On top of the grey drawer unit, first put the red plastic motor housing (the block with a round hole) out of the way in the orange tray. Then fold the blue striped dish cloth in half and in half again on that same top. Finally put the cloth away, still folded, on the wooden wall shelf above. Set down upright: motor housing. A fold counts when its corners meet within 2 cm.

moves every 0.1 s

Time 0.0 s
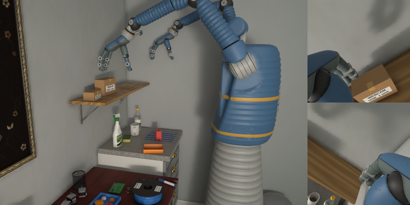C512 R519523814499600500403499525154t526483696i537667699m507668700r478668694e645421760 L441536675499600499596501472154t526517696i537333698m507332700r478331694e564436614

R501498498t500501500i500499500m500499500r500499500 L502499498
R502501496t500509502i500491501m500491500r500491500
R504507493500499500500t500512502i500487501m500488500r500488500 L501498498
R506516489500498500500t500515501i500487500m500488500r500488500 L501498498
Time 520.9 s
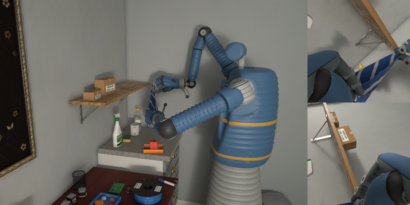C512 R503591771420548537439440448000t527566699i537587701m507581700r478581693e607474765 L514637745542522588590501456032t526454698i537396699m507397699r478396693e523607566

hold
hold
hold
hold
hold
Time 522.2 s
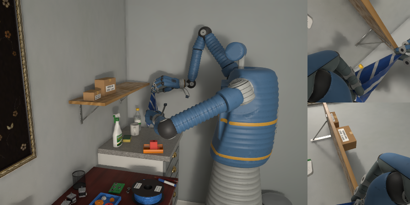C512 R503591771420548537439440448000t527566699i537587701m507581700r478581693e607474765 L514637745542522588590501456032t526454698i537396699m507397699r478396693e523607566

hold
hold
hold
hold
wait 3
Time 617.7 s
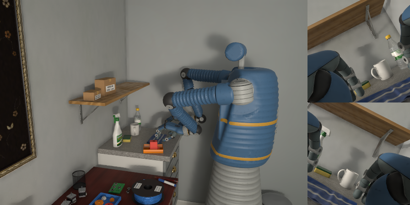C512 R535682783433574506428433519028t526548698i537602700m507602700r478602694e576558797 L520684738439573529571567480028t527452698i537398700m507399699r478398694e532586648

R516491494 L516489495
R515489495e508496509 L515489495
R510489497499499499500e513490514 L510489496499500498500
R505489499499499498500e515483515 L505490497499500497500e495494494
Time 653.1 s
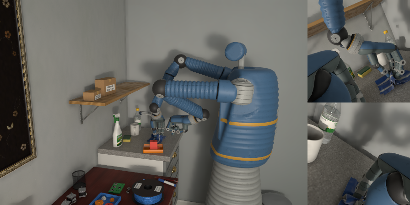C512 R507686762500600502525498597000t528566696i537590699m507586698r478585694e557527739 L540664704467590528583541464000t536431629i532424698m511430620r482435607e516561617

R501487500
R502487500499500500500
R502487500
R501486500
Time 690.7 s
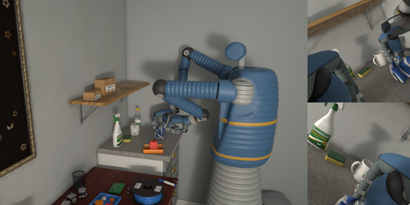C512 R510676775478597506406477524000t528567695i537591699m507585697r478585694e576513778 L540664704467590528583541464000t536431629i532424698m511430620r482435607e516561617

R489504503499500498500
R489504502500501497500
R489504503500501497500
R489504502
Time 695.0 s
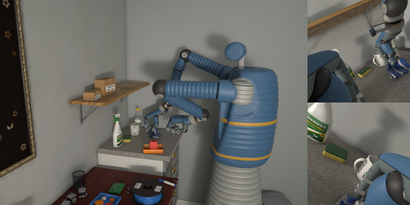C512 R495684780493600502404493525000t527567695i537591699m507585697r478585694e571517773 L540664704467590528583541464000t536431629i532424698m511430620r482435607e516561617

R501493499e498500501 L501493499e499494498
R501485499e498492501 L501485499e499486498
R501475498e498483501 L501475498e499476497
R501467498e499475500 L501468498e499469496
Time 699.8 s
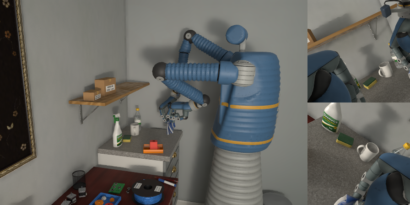C512 R534657774518598495405518525000t527567695i537591699m507585697r478585694e579480772 L540639704467590528583541464000t536431629i532424698m511430620r482435607e516536617

hold
hold
hold
hold
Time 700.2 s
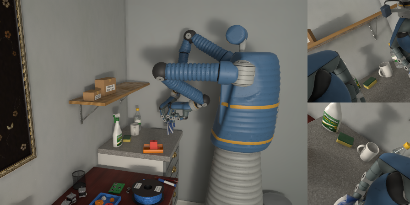C512 R534657774518598495405519525000t527567695i537591699m507585697r478585694e579479772 L540639704467590528583541464000t536431629i532424698m511430620r482435607e516536617

hold
hold
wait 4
R500500499
R500503499
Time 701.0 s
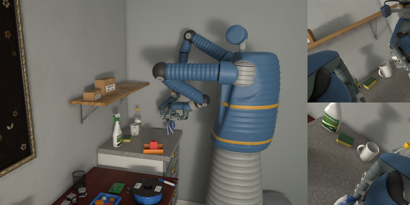C512 R534658774518598495405519525000t527567695i537591699m507585697r478585694e579480772 L540639704467590528583541464000t536431629i532424698m511430620r482435607e516536617

R498506499
R497508499
R495509499
R494509498
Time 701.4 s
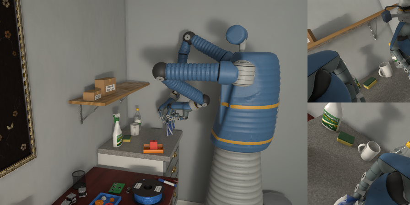C512 R532661774518598495405519525000t527567695i537591699m507585697r478585694e577482773 L540639704467590528583541464000t536431629i532424698m511430620r482435607e516536617

R493509497
R492509497
R491507498500499501500
R490506498
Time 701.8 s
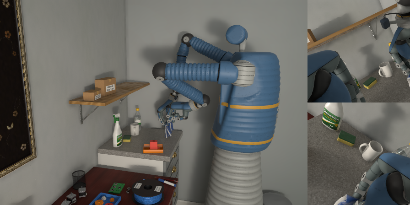C512 R530664773519598495405519525000t527567695i537591699m507585697r478585694e574486772 L540639704467590528583541464000t536431629i532424698m511430620r482435607e516536617

R489505498
R487504498
R487503497
R486503497
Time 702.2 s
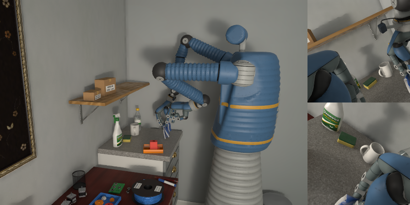C512 R525667773518598495405519524000t527567695i537591699m507585697r478585694e572489772 L540639704467590528583541464000t536431629i532424698m511430620r482435607e516536617

R487503497
R487504497
R487504498
R487504498
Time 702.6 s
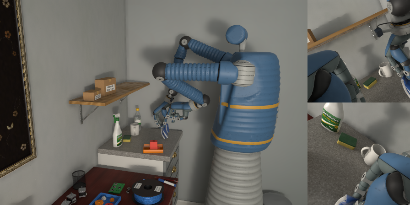C512 R520669773518598495405519524000t527567695i537591699m507585697r478585694e570491770 L540639704467590528583541464000t536431629i532424698m511430620r482435607e516536617

R487504498
R488504498
R488504499
R488504499
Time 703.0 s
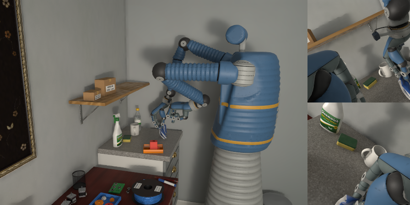C512 R515671773519598495405519524000t527567695i537590699m507585697r478585694e568494768 L540639704467590528583541464000t536431629i532424698m511430620r482435607e516536617

R488504500
R489505500
R489504500
R490503499
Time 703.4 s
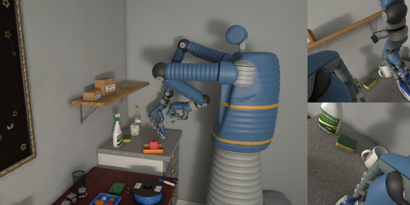C512 R511673773519598495405519524000t527567695i537590699m507585697r478585694e566497767 L540639704467590528583541464000t536431629i532424698m511430620r482435607e516536617

R492502499
R495501498
hold
hold
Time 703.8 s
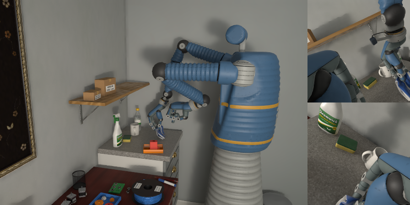C512 R509674773518598495405519524000t527567695i537590699m507585697r478585694e565499767 L540639704467590528583541464000t536431629i532424698m511430620r482435607e516536617

R500498499
hold
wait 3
R501497499500501500500
R502496499
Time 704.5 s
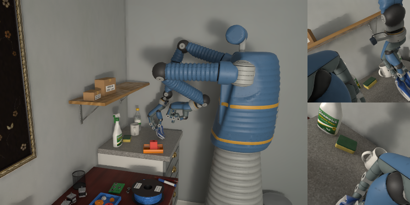C512 R509674773518598495405519525000t527567695i537590699m507585697r478585694e565499767 L540639704467590528583541464000t536431629i532424698m511430620r482435607e516536617

R502494499500502500500
R503493498500502500500
R503493498500503500500
R504494498500504500500
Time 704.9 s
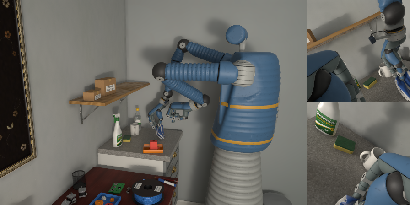C512 R510672773518598494406519527000t527567695i537590699m507585697r478585694e566497766 L540639704467590528583541464000t536431629i532424698m511430620r482435607e516536617

R504496498501505500500
R504498498501505501500
R504499498501504502500
R504499499501504502500
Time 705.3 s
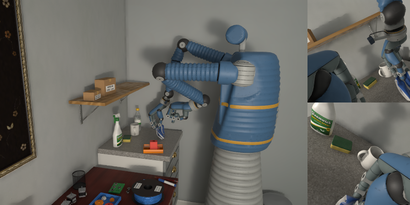C512 R511672773516599494407517533000t527567695i537590699m507585697r478585694e565497763 L540639704467590528583541464000t536431629i532424698m511430620r482435607e516536617

R505500499501505502500
R504500498501505502500
R503500498501504501500
R501499498501503501500
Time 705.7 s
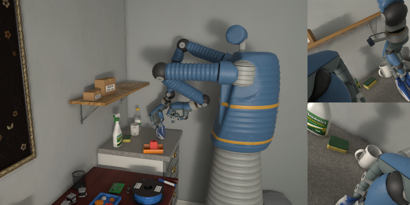C512 R511673772513599494409514538000t527567695i537590699m507585697r478585694e564497761 L540639704467590528583541464000t536431629i532424698m511430620r482435607e516536617

R501500498501502501500
R500501498
R500503499501501501500
R499504499
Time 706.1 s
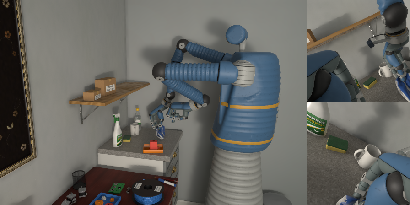C512 R511674772512599495409513540000t527567695i537590699m507585697r478585694e563498760 L540639704467590528583541464000t536431629i532424698m511430620r482435607e516536617

R498505500501501501500
R498505500
R497504500501501502500
R497504500
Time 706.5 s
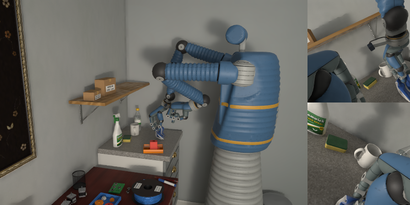C512 R510676773511599495409512541000t527567695i537590699m507585697r478585694e562500759 L540639704467590528583541464000t536431629i532424698m511430620r482435607e516536617

R497503500
hold
R500500499
R501499499
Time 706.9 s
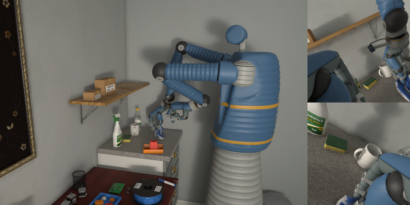C512 R509677773510599495409511541000t527567695i537590699m507585697r478585694e562502760 L540639704467590528583541464000t536431629i532424698m511430620r482435607e516536617

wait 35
R500499499
R499500499
R497501500
R496502500
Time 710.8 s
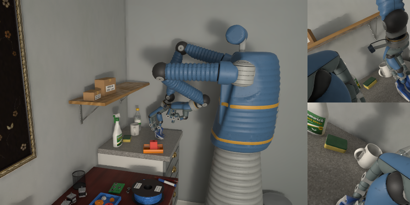C512 R509678773510599495409511541000t527567695i537590699m507585697r478585694e561502760 L540639704467590528583541464000t536431629i532424698m511430620r482435607e516536617

R494503501
R493503502
R492504502500500501500
R492504502
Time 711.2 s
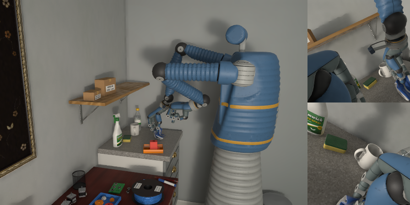C512 R506679774510599495409511541000t527567695i537590699m507585697r478585694e561505760 L540639704467590528583541464000t536431629i532424698m511430620r482435607e516536617

R492505501
R492504501
R492504501
R491503502501499501500
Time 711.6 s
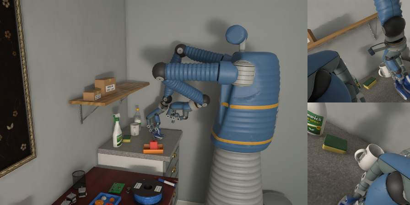C512 R503682775510599495409511541000t527567695i537590699m507585697r478585694e560507760 L540639704467590528583541464000t536431629i532424698m511430620r482435607e516536617

R492504502
R491503502
R492503502
R493502501
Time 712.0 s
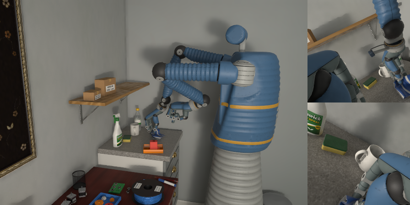C512 R500684776510599495409511540000t527567695i537590699m507585697r478585694e559510760 L540639704467590528583541464000t536431629i532424698m511430620r482435607e516536617

R495501501
hold
R499499499
hold
hold
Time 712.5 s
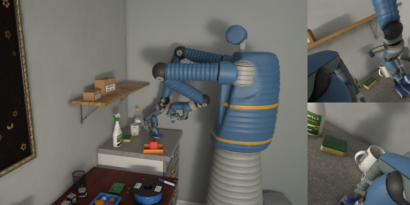C512 R498685776509599496409510540000t527567695i537590699m507585697r478585694e559512760 L540639704467590528583541464000t536431629i532424698m511430620r482435607e516536617

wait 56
Rt502516494i499487495m500498499r500501500
Rt501502498i499498498m500508501r499510501
Rt499481502i500514500m500515501r500515500
Rt499469503i500516500m500523502r500521500
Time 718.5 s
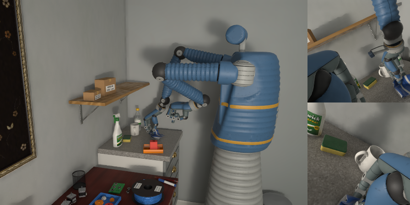C512 R498685776509599496409510540000t527566695i537591699m507590698r478591694e559512760 L540639704467590528583541464000t536431629i532424698m511430620r482435607e516536617

Rt499471503i500521501m500516501r501514499
Rt500485501m500514501r500512499
Rr500509500
hold
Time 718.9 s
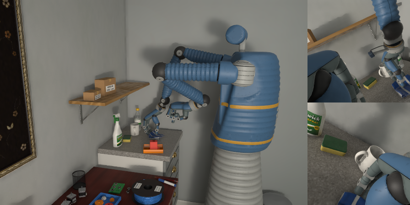C512 R498685776509599496409510540052t526535698i537614699m507613699r478612693e559512760 L540639704467590528583541464000t536431629i532424698m511430620r482435607e516536617

hold
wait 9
R499497500
R497496501500499501500
R495493502501499502500
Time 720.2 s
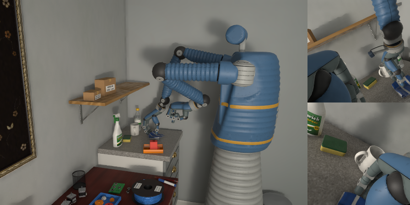C512 R497684777509599496409510540053t526535698i537614699m507614700r478615694e559512760 L540639704467590528583541464000t536431629i532424698m511430620r482435607e516536617

R494491502501499503500
R496489501502499504500
R499487500502499504500
R502485500502499505500
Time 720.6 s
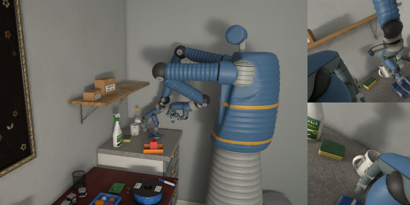C512 R495682778505600498408506539053t526535698i537614699m507614700r478615694e560510761 L540639704467590528583541464000t536431629i532424698m511430620r482435607e516536617

R503483500502500505500
R504483500502500505500
R505485498502499505500e505495508
R507486497502499505500
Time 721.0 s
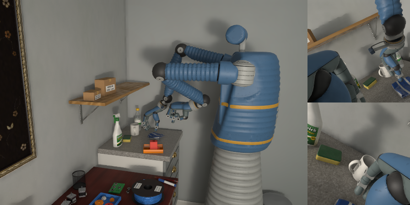C512 R496676778499600501408498538053t526535698i537614699m507614700r478615694e561506762 L540639704467590528583541464000t536431629i532424698m511430620r482435607e516536617

R509487497502499504500
R512488496501499504500
R512490496501499503500
R511492496
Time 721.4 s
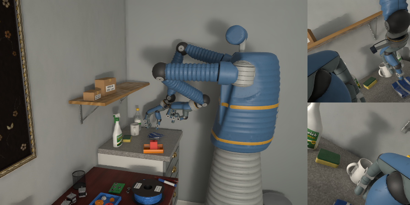C512 R499672777493600503408492537053t526535698i537614699m507615700r478615694e563503765 L540639704467590528583541464000t536431629i532424698m511430620r482435607e516536617

R508494497500499501500
R505496498
hold
R501498499500500500500
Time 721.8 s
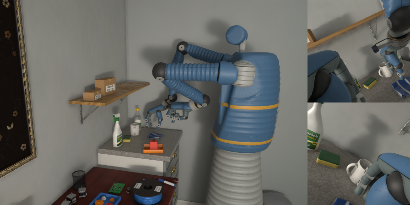C512 R501671777491600503407491536053t526535698i537614699m507615700r478615694e564502766 L540639704467590528583541464000t536431629i532424698m511430620r482435607e516536617

hold
hold
R500500499500500499500t500497500i500503500m500503500r500503500
R497501500
R494504502499499498500
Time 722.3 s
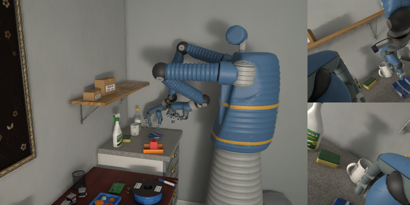C512 R500672777492600503407492536058t526533698i537616699m507617700r478617694e564502766 L540639704467590528583541464000t536431629i532424698m511430620r482435607e516536617

R491506503499499497500
R490509504499499496500
R489510504499499496500
R491511503499499496500
